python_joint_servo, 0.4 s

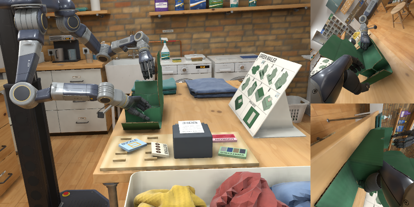R joints 84 26 -97 86 71 -40 -120, 515 -172 880, 75 -3 -66, 3 100 -1, 0, tips 12 38 124, 20 50 125, 4 50 124, -13 49 121, -27 49 109. L joints 49 51 -69 86 83 -75 -64, 497 125 1013, 16 -11 -98, -7 99 -12, 46, tips 15 -16 124, 21 -77 125, 4 -77 125, -13 -78 122, -27 -80 109. Torso joints 695. Base. Camera 627 -1327 1283, -6 96 -28, 100 5 -5
right.servo_j([1.469, 0.446, -1.691, 1.501, 1.243, -0.698, -2.092])
right.gripper.move(0.000)
right.move_thumb(0.012, 0.038, 0.124)
right.move_index(0.020, 0.050, 0.125)
right.move_middle(0.004, 0.050, 0.124)
right.move_ring(-0.013, 0.049, 0.121)
right.move_little(-0.027, 0.049, 0.109)
left.servo_j([0.853, 0.898, -1.213, 1.506, 1.455, -1.308, -1.116])
left.gripper.move(0.046)
left.move_thumb(0.015, -0.016, 0.124)
left.move_index(0.021, -0.077, 0.125)
left.move_middle(0.004, -0.077, 0.125)
left.move_ring(-0.013, -0.078, 0.122)
left.move_little(-0.027, -0.080, 0.109)
torso.move(0.695)
base.move(0.000, 0.000, 0.000)

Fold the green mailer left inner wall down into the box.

right.servo_j([1.462, 0.441, -1.683, 1.451, 1.309, -0.693, -2.185])
right.move_thumb(0.018, 0.066, 0.111)
right.move_index(0.019, 0.031, 0.117)
right.move_middle(0.005, 0.044, 0.121)
right.move_ring(-0.012, 0.046, 0.119)
right.move_little(-0.027, 0.048, 0.109)
left.servo_j([0.983, 0.784, -1.126, 1.193, 1.698, -1.425, -1.619])
left.move_thumb(0.015, -0.015, 0.124)
left.move_ring(-0.012, -0.077, 0.122)
left.move_little(-0.028, -0.080, 0.109)
torso.move(0.693)
